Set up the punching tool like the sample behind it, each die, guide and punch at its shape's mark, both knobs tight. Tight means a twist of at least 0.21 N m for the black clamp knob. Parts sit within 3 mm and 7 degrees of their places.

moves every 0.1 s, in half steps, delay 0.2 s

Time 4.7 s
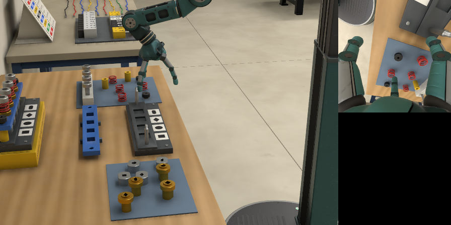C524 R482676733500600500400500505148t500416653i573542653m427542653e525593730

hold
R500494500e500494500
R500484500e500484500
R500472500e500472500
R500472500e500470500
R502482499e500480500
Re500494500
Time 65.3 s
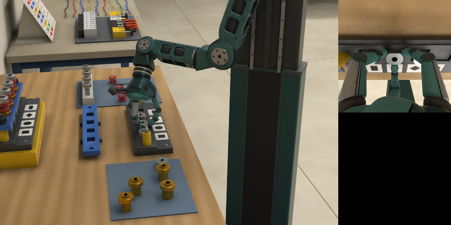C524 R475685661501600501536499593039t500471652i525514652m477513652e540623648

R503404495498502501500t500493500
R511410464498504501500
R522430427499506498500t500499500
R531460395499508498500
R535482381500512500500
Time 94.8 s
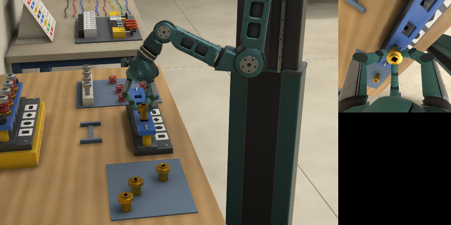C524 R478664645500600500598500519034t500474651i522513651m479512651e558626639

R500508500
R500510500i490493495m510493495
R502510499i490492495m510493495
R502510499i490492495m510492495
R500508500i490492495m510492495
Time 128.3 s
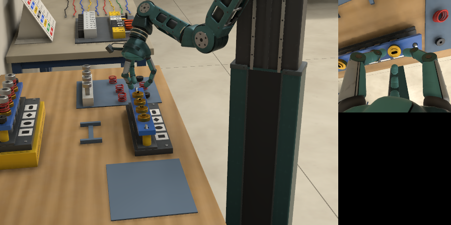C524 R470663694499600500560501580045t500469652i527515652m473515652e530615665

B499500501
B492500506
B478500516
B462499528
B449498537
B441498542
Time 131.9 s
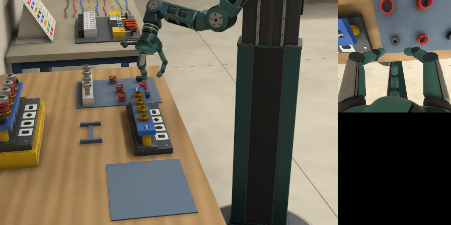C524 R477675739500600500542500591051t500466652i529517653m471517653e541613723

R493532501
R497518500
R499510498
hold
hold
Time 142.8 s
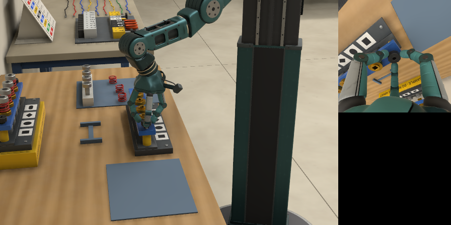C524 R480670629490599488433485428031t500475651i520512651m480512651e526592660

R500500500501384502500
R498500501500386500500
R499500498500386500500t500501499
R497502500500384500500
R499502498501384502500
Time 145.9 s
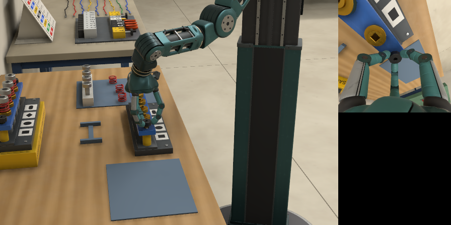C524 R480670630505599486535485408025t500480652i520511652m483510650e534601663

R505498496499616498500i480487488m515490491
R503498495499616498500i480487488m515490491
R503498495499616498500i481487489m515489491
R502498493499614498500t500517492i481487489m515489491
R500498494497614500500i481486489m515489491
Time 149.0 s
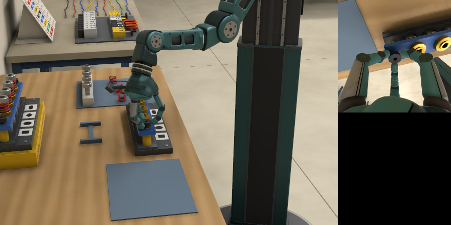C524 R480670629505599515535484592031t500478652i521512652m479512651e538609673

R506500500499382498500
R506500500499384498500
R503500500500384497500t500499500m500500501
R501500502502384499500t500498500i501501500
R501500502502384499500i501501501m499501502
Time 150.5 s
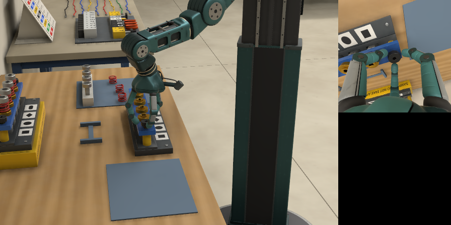C524 R480670629493599485458484411038t500473652i524514653m476514653e528593660

R499500498502384499500
R499500498500384500500
R500500500501384502500
R500500500501386502500
R499500498500384500500
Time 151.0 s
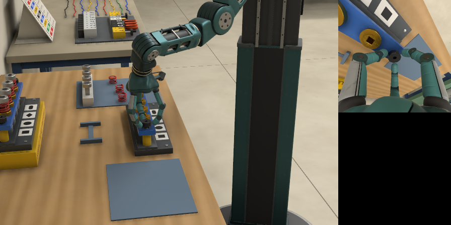C524 R480670629509599487554484417038t500473652i524514653m476514653e535602663

R499500498498384501500
R500502500498384501500
R502502499500386500500
R500502500500398500500
R499500498498414501500
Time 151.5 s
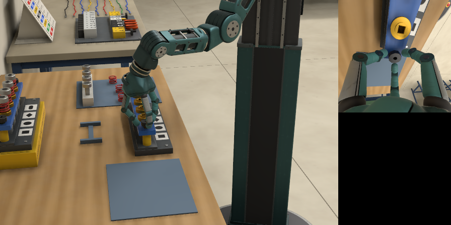C524 R480670629516599499598484493038t500473652i524514653m476514653e540608668

R500500500498442501500
hold
R500500500500494500500
hold
R500500500t500499501i499500500m501500500
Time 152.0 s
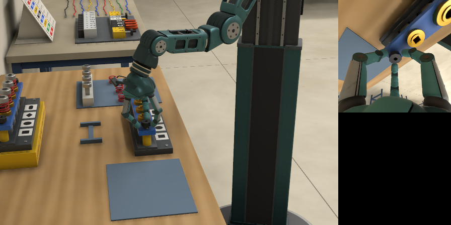C524 R480670629514599507589485544038t500473652i524514653m476514653e541610671

Rt500504501i495497500m504497500
Rt500504500
R501500502500504500500t500506500i495497500m505497500
R501500502500506500500t500506500i499500500m505497500
R500500500500534500500t500505500m500500499
R501502502500574500500t500504498i494496497m506497497
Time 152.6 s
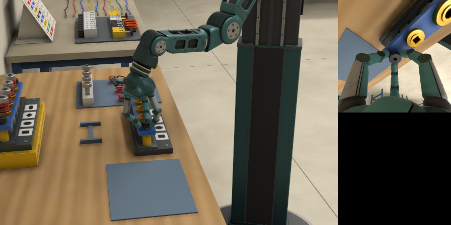C524 R480670629514599507589485542029t500478653i520512653m480512653e541610672

R501502502500604500500t500510495i484491492m515492493
R503500503500614500500t500515492i477487487m521488489
R503500503502618499500t500518491i475485485m523487487
R503500500502616499500
R503498500502616499500
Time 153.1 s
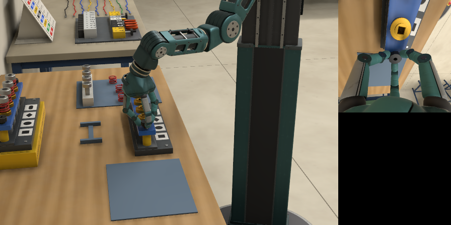C524 R480670629514599493591484462025t500480652i519511652m482510652e539607667

R504498499500616500500i476486486m522488487
R504498499500616500500i475486486m522488487
R503498497502616499500
R503498497500616497500
R502498496499616498500
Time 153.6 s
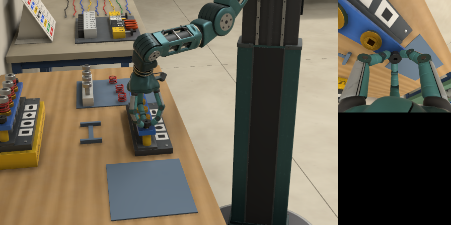C524 R480670630502599484516484402025t500480652i519511652m482510652e533599662

R502498496499616498500
R500498494499616498500
R500498494499616498500i476486486m523488487
R500498494499616498500m523488487
R499498493499616498500m523488487
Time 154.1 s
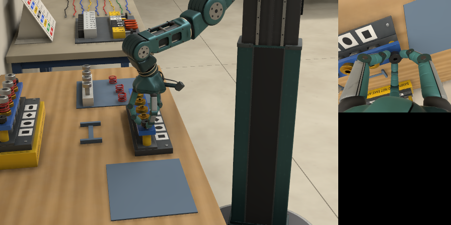C524 R480671630488599490425484435025t500480652i519511652m482510652e526591661

R498498494497616500500m523489487
R498498494497616500500m523489487
R496498495497616500500m523489487
R496500495497618500500m523489487
R495500497498616501500m523489487
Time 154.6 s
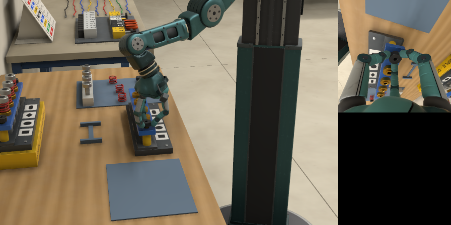C524 R481671629485599506406484529025t500480652i519511652m482510652e527596666

R495498497498616501500m523489487
R496498498498616501500m523489487
R494498500497616503500m523489487
R494498500500614503500m523489487
R496498501500616503500m523489487
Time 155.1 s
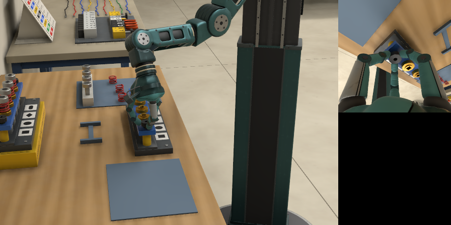C524 R480671629497599515476484596025t500480652i519511652m482510652e534605672

R496500501500616503500m523489487
R497500503498604501500m523489487
R497498503500586500500m524489487
R498498501500556500500m524489487
R500498500501526502500m524489487
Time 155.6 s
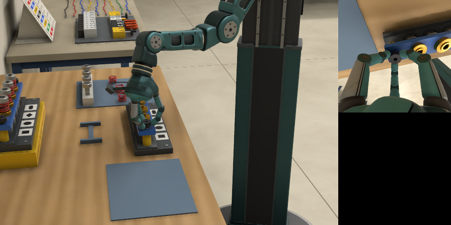C524 R480671629509599512557485581025t500481652i519511652m482510652e539609673

Rm524489487
Rm524490487
Rt500511495i482490491m517494492
Rm517494492
Rm518494492
R501498502i481490490m518494492
Ri481490490m518494492
Ri481490490m518494492
Ri481490490m518494492
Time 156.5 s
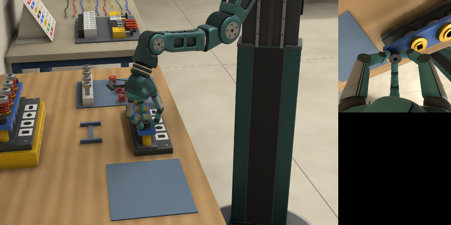C524 R480671629511599511571485569025t500480652i519511653m482511652e540610672

Ri481490490m518494492
Rt500508497i486493494m513496495
R501498502500498500500t500502499i496498499m504499499
R501498502500486500500t500499500i501500500m499500500
R501498502500448500500t500499500i501501500m499501500
R503498500500408500500t500499499i501501499m499501499
R503498500500388500500t500498499i502501499m499501499
R503498500499384498500t500496500i504502500m496502500
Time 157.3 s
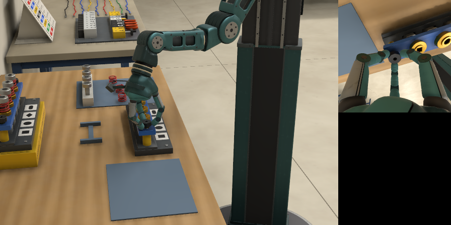C524 R480670629507599514544484588030t500477653i521512653m480512653e539609673

R502500499499384498500t500495500
R502500499500384500500t500497500i502501500
R501500502500386500500t500499500
R501498502500386500500
R500498500500384500500
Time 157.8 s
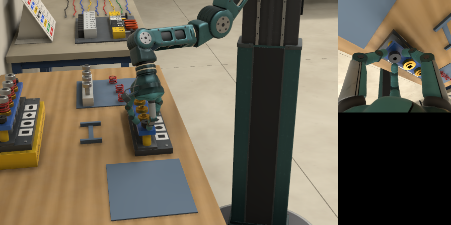C524 R480670629493599514456484589039t500472652i524514653m476514653e534605671

R501500502502384499500
R501500502502384499500
R501498502502384499500
R500498500500384500500
R498498501500384500500
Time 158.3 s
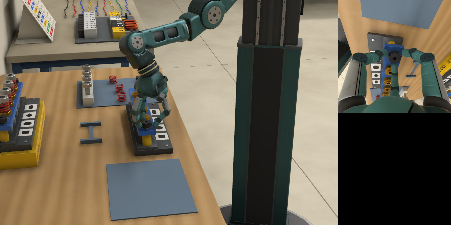C524 R480670629484599502402484509039t500472652i524514652m476514653e527596666

R500500500502386499500
R500500500502386499500
R498500501500384500500
R498500501500384500500
R500500500501384502500
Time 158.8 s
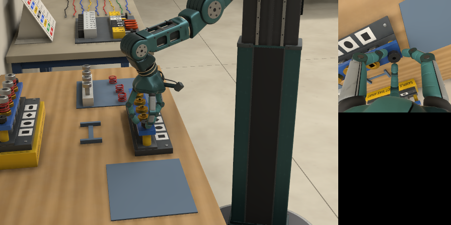C524 R480670629492599486449484416039t500472652i524514652m476514653e527592660

R500498500501386502500
R502500499501386502500
R499500498500384500500
R499502498500384500500
R500502500500384500500
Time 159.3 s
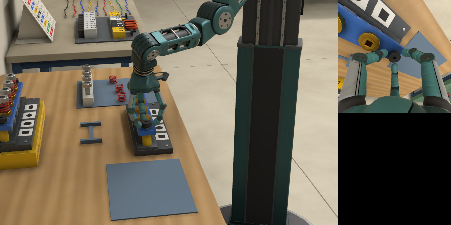C524 R480670629507599486545484412039t500472652i524514652m476514653e535601663

R500500500500386500500
R500500500498384501500
R500500497498384501500
R502502499500390503500
R499502498500406503500
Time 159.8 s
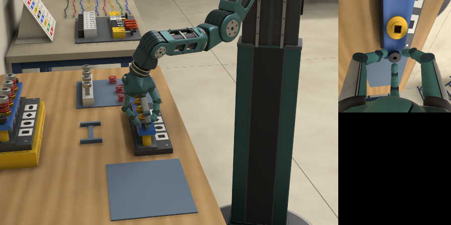C524 R480670629516599499598484493039t500472652i524514652m476514653e540608669

R500502500500428500500
R500500500500458500500
hold
hold
R500500500
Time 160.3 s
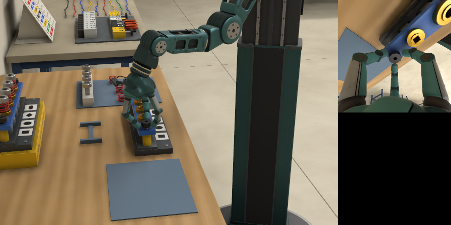C524 R480670629513599507588485544039t500472652i524514652m476514653e541610672

Rt500502500i497498500m503498500
Rt500504500i496498500m505497500
R500500500500502500500t500504500i496498500
R500500500500504500500t500504500i496497500m505497500
R500500500500516500500t500504501i496497500m505497500
R501500502500554500500t500502501i500500499m500500499
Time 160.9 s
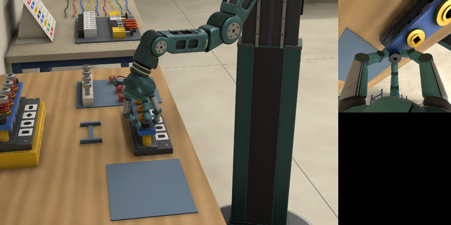C524 R480670629514599507589485543030t500477652i520512653m480511653e541610672

R500500503500592500500t500506497i491495495m510494495
R500500503500612500500t500513493i482490491m518489490
R500500503500616500500t500518490i477487487m524486486
R501498502500616500500
R501498502500616500500
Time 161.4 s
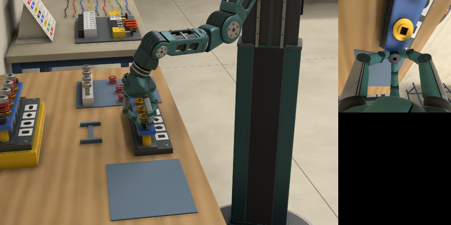C524 R480671629515599495594484471026t500479652i518511652m482510652e540608668

R501498502500616500500
R503498500502614499500t500516492
R503498500502614499500
R503498500500614500500
R503498500500616500500
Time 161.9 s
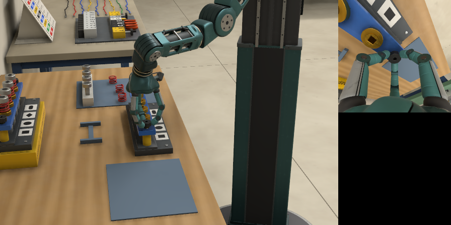C524 R480671629504599485525484405025t500479652i518511652m482510652e533600662

R503498497500616500500
R503498497499616498500
R503498497499614498500
R502498496499614498500
R502498496500614500500
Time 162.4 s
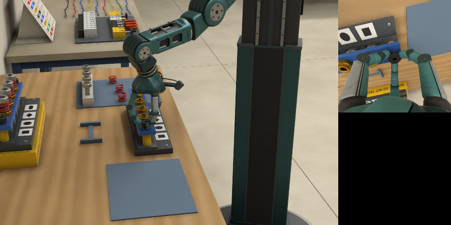C524 R480671630489599488432484429025t500479652i518510652m482510652e526592661

R500498497500616500500
R500498497499616498500
R499498496497616500500
R499498496497616500500
R499498496498616501500i479488488
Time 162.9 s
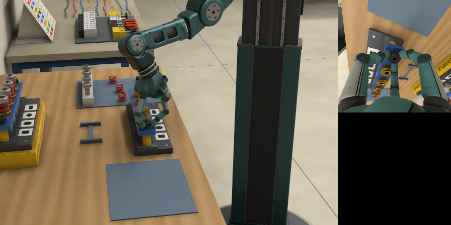C524 R480671629485599502402484510025t500479652i518510652m482510652e525594664

R497498497500614500500
R497498497500614500500
R497498497498616501500
R497498497498616501500
R497498500498614501500
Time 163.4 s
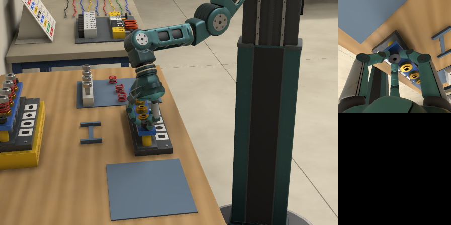C524 R480671629495599515466484593025t500479651i518510652m482510652e533605671

R497498500500614503500
R497498500501610502500
R497498500501596502500
R497498500498574501500
R499498498500542503500
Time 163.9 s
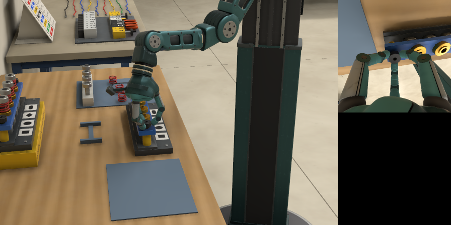C524 R480671629510599513557484581025t500479651i518511652m482510652e539610673

hold
hold
R500500500500500500500
hold
hold
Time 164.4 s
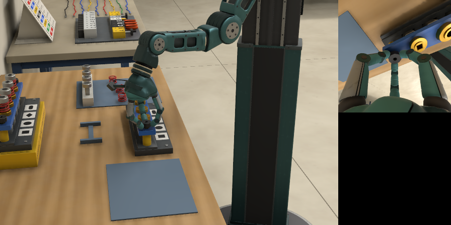C524 R480671629511599510571485569025t500479651i518511652m482510652e541610673

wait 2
R499498498502496499500t500509496i488493494m513492493
R499498498502486499500t500501500i499499500m501499500
R500498500502450499500t500499500i501500500m499500500
R503498500502410499500t500498500i501500500m499501500
R503500500502388499500t500498499i501501499m499500499
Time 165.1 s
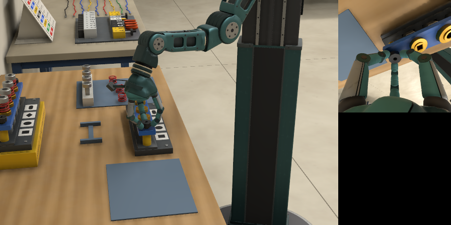C524 R480671629510599511567485573028t500478652i520511652m481511653e540610673

R503500500502384499500t500498499i502501499m499501499
R503500500500384500500t500498500i502501500m498501500
R503500500500384500500i502501500m498501500
R504500502502384499500m497502500
R501500502502384499500t500498501i501501500m498501500
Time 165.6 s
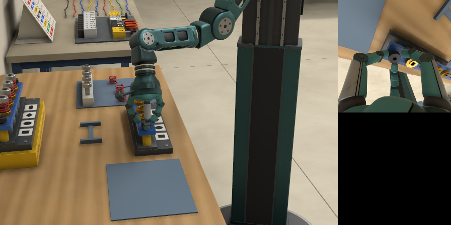C524 R480670629494599515468483593034t500475651i522513652m478513653e534605671

R501500502500384497500
R501500502500384497500t500498501
R501498502500384500500
R501498502500386500500
R501498502500386500500
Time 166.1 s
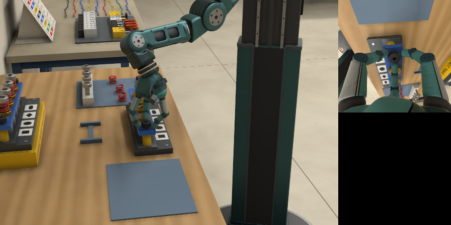C524 R480670629484599503404483521038t500473653i523514652m476514653e527597666

R501500502502384499500
R500500503502384499500
R498498501500384500500i501500501
R498500501500386500500
R500500500501386502500
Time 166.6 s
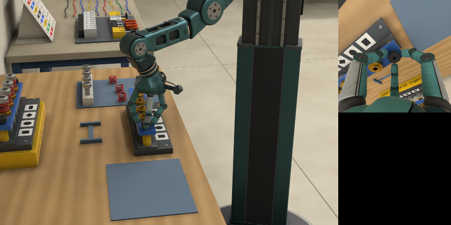C524 R480670630489599488432483429038t500473653i524514652m476514653e526593661

R499500498501384502500
R500500500501384502500
R499500498500384500500
R499500498500384500500
R499500498501386502500
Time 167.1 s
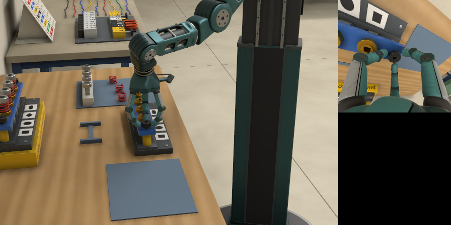C524 R480670629504599484525483405038t500473653i524514653m476514653e533600662

R500500500501386502500
R502502499500384500500
R500502500500384500500
R499500498498386501500
R499500498498388501500
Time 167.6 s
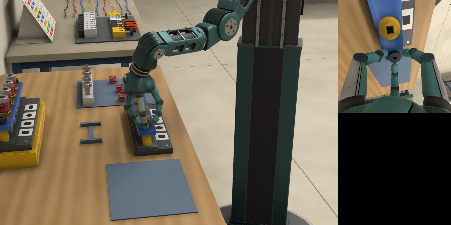C524 R480670629516599496594483471038t500473653i524514653m476514653e539607667

R502502499498402501500
R500502500500424500500
R500500500500456500500
hold
hold
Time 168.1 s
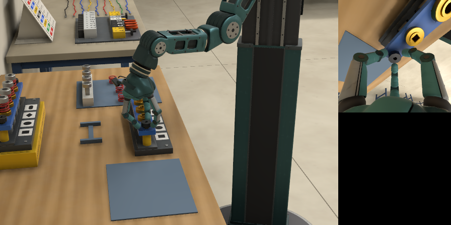C524 R480670629515599507589483543038t500473653i524514653m476514653e540609671

hold
hold
hold
R500502500
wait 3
R501500502t500505500i495497500m504497500
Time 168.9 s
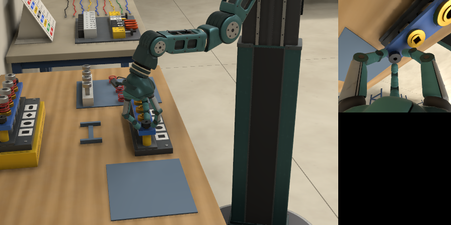C524 R480671629515599507588484544038t500473653i524514653m476514653e541610671

hold
R501500502500504500500t500505500i495497500m505497500
R500500500500514500500t500501500i495497500m505497500
R500500500500550500500t500502499i498499499m501499499
R501500502500588500500t500509497i490494495m509495496
R500500503500612500500t500516493i482490490m517490490
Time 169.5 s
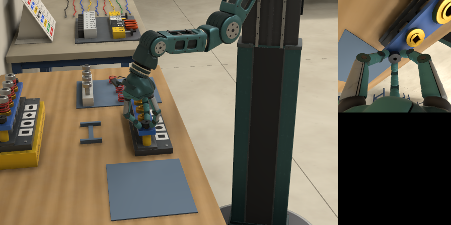C524 R480671629516599505594483531029t500476653i519511653m481511653e541610671

R500500503500616500500t500520490i477487486m523487486
R501500502502616499500
R501498502502616499500t500518491
R501498502502616499500
R502498499500614500500
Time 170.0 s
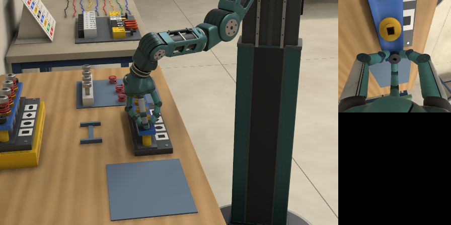C524 R480671630513599489576483438025t500479652i517510652m482511652e538605666

R502498499500614500500
R502498499500616500500
R502498499502616499500
R502498499499616498500
R502498499499616498500
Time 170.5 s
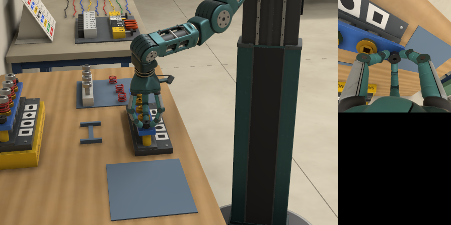C524 R480671629497599484487484402025t500478652i517510652m482511652e530596661

R502498499499616498500
R502498499499614498500
R500498497500616500500
R500498497500616500500
R500498497498616501500
